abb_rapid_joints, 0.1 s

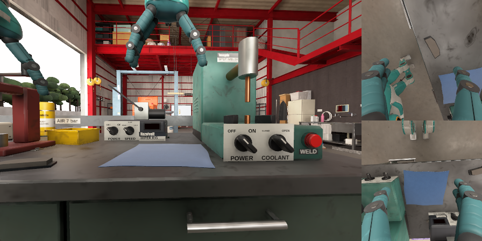R joints 153 44 -82 88 124 -98 -11, 439 14 1055, 0 0 -100, 0 100 0, 126, tips 0 -75 146, 12 74 147, -12 74 147. L joints 108 100 -46 114 -64 109 27, 410 335 998, -1 -3 -100, 94 -35 0, 126, tips 0 75 145, 12 -74 147, -12 -74 147. Torso joints 337. Camera 180 -4 929, 100 -4 -2, -4 -100 0
T_ROB_R: MoveAbsJ [152.6,44.3,-82.0,88.0,124.1,-97.8,-11.2], vmax, fine, tool0;
T_ROB_R: g_MoveTo 126.1;
T_ROB_R: Set_thumb [0.0,-74.9,145.6];
T_ROB_R: Set_index [11.5,73.6,146.7];
T_ROB_R: Set_middle [-11.5,73.6,146.7];
T_ROB_L: MoveAbsJ [107.8,100.4,-45.9,114.1,-63.5,108.7,27.3], vmax, fine, tool0;
T_ROB_L: g_MoveTo 126.1;
T_ROB_L: Set_thumb [0.0,75.1,145.4];
T_ROB_L: Set_index [11.5,-74.1,146.5];
T_ROB_L: Set_middle [-11.5,-74.1,146.5];
Set_torso [337.3];

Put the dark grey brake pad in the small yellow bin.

T_ROB_R: MoveAbsJ [152.8,44.3,-82.0,87.9,124.2,-97.9,-11.3], vmax, fine, tool0;
T_ROB_L: MoveAbsJ [111.3,98.4,-49.4,114.5,-65.2,108.8,32.0], vmax, fine, tool0;
Set_torso [336.3];
